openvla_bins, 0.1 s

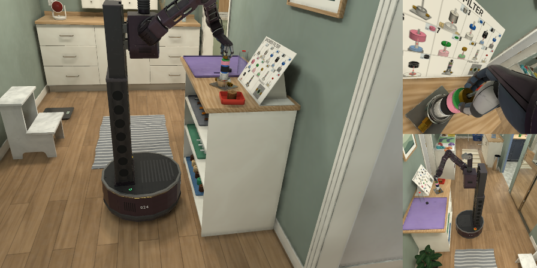R 138 -434 1763, -4 89 46, 79 31 -52, 29, tips 13 19 104, 20 59 105, 4 61 105, -8 35 47, -18 35 43. Base. Camera 1463, 5 -88 -46

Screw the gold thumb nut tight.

128 128 128 130 88 106 133 128 127 128 128 128 128 129 126 128 128 127 131 128 127 129 128 128 128
